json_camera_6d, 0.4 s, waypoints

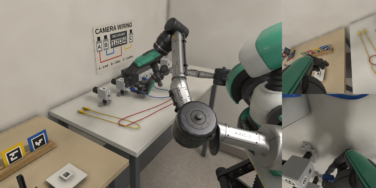R -49 -34 1347, -97 11 -24, -1 90 44, 3, tips 15 34 124, 16 59 126, 7 45 64, -10 43 57, -22 42 52. L 11 -41 820, 0 90 43, 100 4 -8, 96, tips 15 12 123, 21 -106 124, 4 -106 125, -13 -107 122, -28 -104 102. Base. Camera 612, 0 -90 -43
{"right": {"position": [-0.049, -0.034, 1.347], "rotation": [-0.262, -0.427, 0.866, -0.011, 0.898, 0.440], "gripper": 0.003, "thumb": [0.015, 0.034, 0.124], "index": [0.016, 0.059, 0.126], "middle": [0.007, 0.045, 0.064], "ring": [-0.010, 0.043, 0.057], "little": [-0.022, 0.042, 0.052]}, "left": {"position": [0.011, -0.041, 0.820], "rotation": [0.088, -0.429, 0.899, 0.996, 0.040, -0.079], "gripper": 0.096, "thumb": [0.015, 0.012, 0.123], "index": [0.021, -0.106, 0.124], "middle": [0.004, -0.106, 0.125], "ring": [-0.013, -0.107, 0.122], "little": [-0.028, -0.104, 0.102]}, "base": [0.000, 0.000, 0.000]}

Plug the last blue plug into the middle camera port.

{"right": {"position": [-0.050, -0.035, 1.352], "rotation": [-0.262, -0.416, 0.871, 0.018, 0.900, 0.436], "gripper": 0.000, "thumb": [0.016, 0.041, 0.122], "index": [0.017, 0.053, 0.124], "middle": [0.007, 0.045, 0.064], "ring": [-0.010, 0.043, 0.057], "little": [-0.022, 0.042, 0.052]}, "left": {"position": [0.011, -0.041, 0.820], "rotation": [0.088, -0.430, 0.899, 0.996, 0.040, -0.079], "gripper": 0.096, "thumb": [0.015, 0.012, 0.123], "index": [0.021, -0.106, 0.124], "middle": [0.004, -0.106, 0.125], "ring": [-0.013, -0.107, 0.122], "little": [-0.028, -0.104, 0.102]}, "base": [0.000, 0.000, 0.000]}
